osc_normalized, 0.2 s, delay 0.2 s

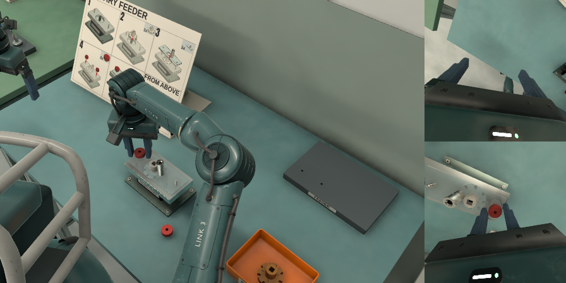R 464 54 86, 0 0 -100, -25 97 0, 34. L 473 396 179, 0 0 -100, 0 -100 0, 110. Base. Camera -117 -350 874, 63 23 -74, 35 -94 0

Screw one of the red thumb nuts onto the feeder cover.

[-0.001, 0.000, 0.003, 0.000, 0.000, 0.653, 0.39, 0.000, 0.000, 0.000, 0.000, 0.000, 0.000, -1.00, 0.000, 0.000, 0.000]
